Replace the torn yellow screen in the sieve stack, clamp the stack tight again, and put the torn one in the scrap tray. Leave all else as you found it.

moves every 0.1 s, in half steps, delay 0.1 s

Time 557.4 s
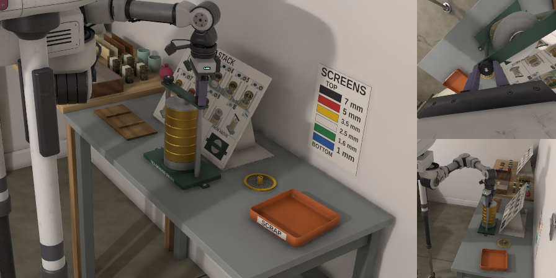C528 R501689646500600500480500598029e415637666

hold
R500500500500498500500
R500500500500488500500
R500500500500474500500
R499500502500456500500
R499500502500440500500
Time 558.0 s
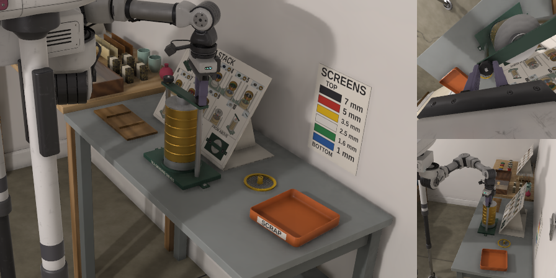C528 R501689646500600500471500596029e415636666

R499500502500416500500
R500500500500396500500
R499500502500390500500
R499500502500388500500
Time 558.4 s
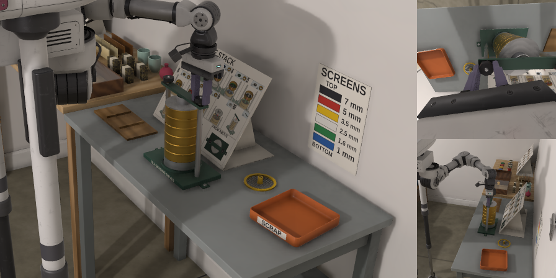C528 R501689646500600500422500562029e414632665

R499500502500388500500
R499500502500388500500
R499500502500386500500
R499500502502386501500
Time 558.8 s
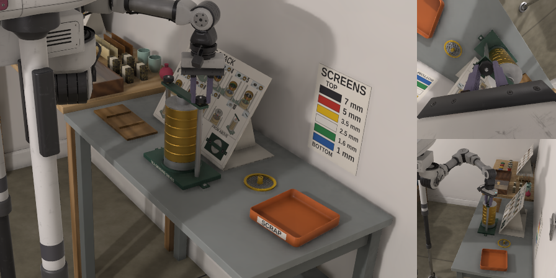C528 R501689646500600500401500483029e414627664

R499500502502388501500
R499500502502388501500e502488497
R499500502502388501500
R499500502502388501500e501492498
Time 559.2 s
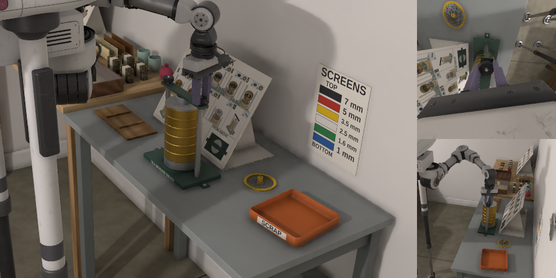C528 R501689646500600500448500415029e414621662

R499500502500388500500e501508503
R499500502500388500500
R499500502500388500500e502506501
R499500502500386500500e501510503
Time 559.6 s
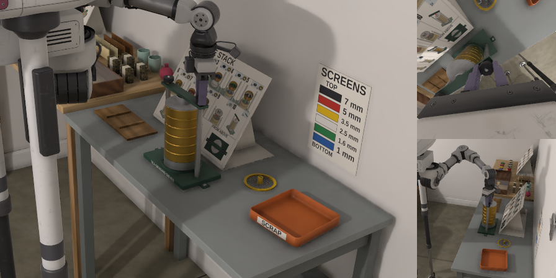C528 R501689646500600500529500404029e414620662

R499500502500386500500
R499500502500388500500e503500499
R499502502500388500500e502506501
R499502502500388500500e501496498
